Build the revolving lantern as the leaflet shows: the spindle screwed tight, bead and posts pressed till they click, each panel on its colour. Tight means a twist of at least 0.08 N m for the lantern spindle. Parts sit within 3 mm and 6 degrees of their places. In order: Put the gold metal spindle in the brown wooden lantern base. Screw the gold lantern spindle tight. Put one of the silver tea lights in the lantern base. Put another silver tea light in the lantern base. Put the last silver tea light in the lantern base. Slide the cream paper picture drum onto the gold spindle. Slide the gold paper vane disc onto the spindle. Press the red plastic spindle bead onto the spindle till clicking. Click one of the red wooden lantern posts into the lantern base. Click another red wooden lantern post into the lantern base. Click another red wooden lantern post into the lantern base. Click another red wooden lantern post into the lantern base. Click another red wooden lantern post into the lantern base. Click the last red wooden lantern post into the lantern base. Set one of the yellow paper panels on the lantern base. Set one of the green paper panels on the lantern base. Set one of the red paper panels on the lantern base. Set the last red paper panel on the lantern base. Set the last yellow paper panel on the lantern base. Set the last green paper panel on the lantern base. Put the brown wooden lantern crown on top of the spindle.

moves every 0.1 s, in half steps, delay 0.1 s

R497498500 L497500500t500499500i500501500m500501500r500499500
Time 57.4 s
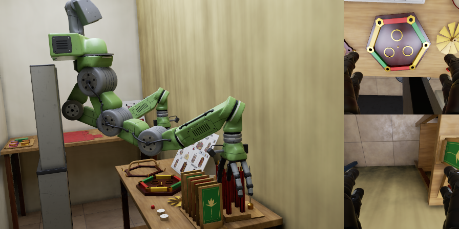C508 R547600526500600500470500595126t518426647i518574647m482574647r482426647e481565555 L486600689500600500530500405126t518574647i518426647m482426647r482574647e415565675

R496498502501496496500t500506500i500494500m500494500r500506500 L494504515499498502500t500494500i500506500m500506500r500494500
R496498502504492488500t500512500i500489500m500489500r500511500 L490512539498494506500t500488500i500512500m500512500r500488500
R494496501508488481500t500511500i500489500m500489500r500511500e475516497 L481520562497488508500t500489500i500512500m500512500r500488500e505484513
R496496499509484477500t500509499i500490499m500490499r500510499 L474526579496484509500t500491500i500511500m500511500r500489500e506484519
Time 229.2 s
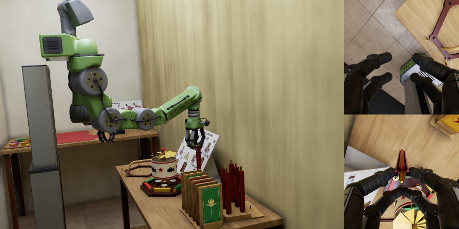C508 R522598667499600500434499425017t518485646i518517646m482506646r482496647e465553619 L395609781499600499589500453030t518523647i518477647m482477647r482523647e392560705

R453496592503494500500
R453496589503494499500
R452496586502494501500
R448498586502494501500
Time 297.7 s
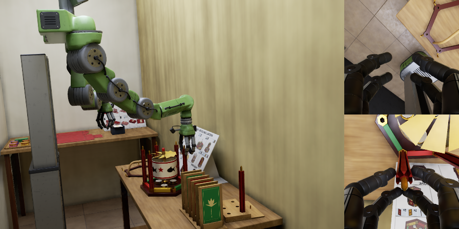C508 R517610684501600500464500593023t519484646i518523648m482508646r482493646e463544628 L395588781499600499589500453030t518523647i518477647m482477647r482523647e392539706

R516448494500516500500t500497500i500502499m500503500r500497500
R531452487500528500500t500494500i500505499m500508500r500492500
R547460474500544500500t500489500i500509498m500517500r500481500
R559468458499558502500i500506499m500516500
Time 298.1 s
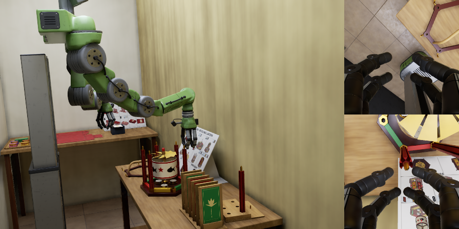C508 R521600683501600500479500598031t519478646i518526647m482513646r482488646e467540628 L395588781499600499589500453030t518523647i518477647m482477647r482523647e392539706

R564472440502564501500t500496500i500502499
R564478422502564501500i500498500m500506500
R557482411500564500500r500498500
R552486404498564499500r500499500
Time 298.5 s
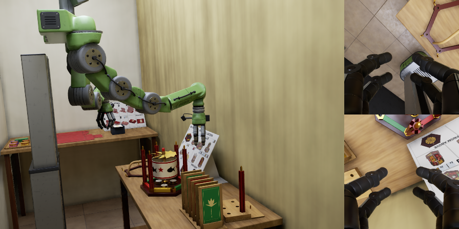C508 R536595669500600500526500597041t519472646i518529646m482527646r482473646e474538621 L395588781499600499589500453030t518523647i518477647m482477647r482523647e392539706

R549494402498562499500
R547498404500558500500
R544500399500556500500t499500501
R540500394498556499500
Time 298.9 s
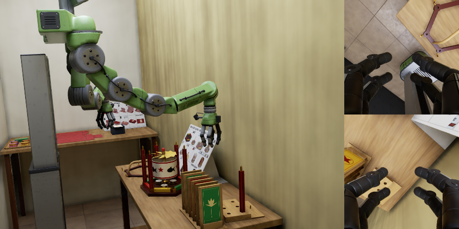C508 R547593649500600500566500575040t519472646i518528647m482528646r482472646e479540611 L395588781500600499589500453030t518523647i518477647m482477647r482523647e392539706

R535502390498556499500
R533504389500556500500
R533504389500554500500
R532502391498556499500
